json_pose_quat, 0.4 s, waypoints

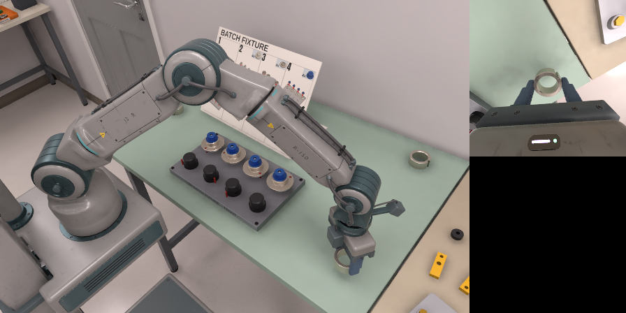R 371 -511 74, 0 1 -100, -52 -85 -1, 55. Base. Camera -78 -729 850, 47 56 -68, 68 -72 -12
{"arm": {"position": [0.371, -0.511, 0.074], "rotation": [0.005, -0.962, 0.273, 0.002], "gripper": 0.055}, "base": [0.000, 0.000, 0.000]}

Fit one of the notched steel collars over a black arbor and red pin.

{"arm": {"position": [0.374, -0.426, 0.115], "rotation": [0.005, -0.884, 0.468, 0.005], "gripper": 0.045}}
